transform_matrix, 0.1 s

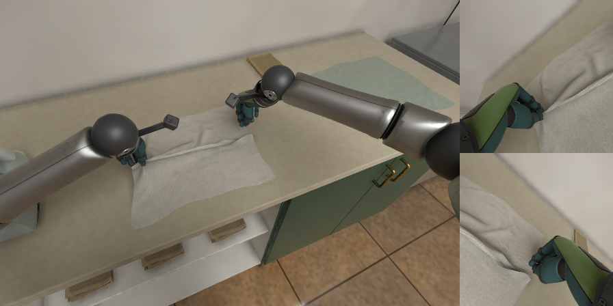R 653 -41 57, -1 0 -100, 90 44 -1, 0, tips 13 47 121, 23 51 125, 3 51 125, -12 51 122, -28 53 109. L 512 235 56, -1 1 -100, -89 -45 0, 0, tips 15 -40 125, 22 -51 126, 5 -49 126, -12 -47 122, -27 -49 109. Camera 127 0 547, 64 0 -77, 1 -100 0
right matrix: -0.442 0.897 -0.011 0.653 0.897 0.442 -0.002 -0.041 0.003 -0.010 -1.000 0.057; gripper: 0.000; thumb: 0.013 0.047 0.121; index: 0.023 0.051 0.125; middle: 0.003 0.051 0.125; ring: -0.012 0.051 0.122; little: -0.028 0.053 0.109
left matrix: 0.449 -0.893 -0.007 0.512 -0.893 -0.449 0.006 0.235 -0.009 0.003 -1.000 0.056; gripper: 0.000; thumb: 0.015 -0.040 0.125; index: 0.022 -0.051 0.126; middle: 0.005 -0.049 0.126; ring: -0.012 -0.047 0.122; little: -0.027 -0.049 0.109

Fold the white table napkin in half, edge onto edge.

right matrix: -0.442 0.897 -0.011 0.655 0.897 0.442 -0.002 -0.040 0.003 -0.010 -1.000 0.057; gripper: 0.011; thumb: 0.013 0.030 0.123; index: 0.024 0.064 0.127; middle: 0.002 0.063 0.127; ring: -0.012 0.062 0.122; little: -0.029 0.063 0.110
left matrix: 0.449 -0.893 -0.007 0.507 -0.893 -0.449 0.006 0.233 -0.009 0.003 -1.000 0.043; thumb: 0.021 -0.083 0.100; index: 0.018 -0.027 0.114; middle: 0.005 -0.037 0.119; ring: -0.013 -0.046 0.122
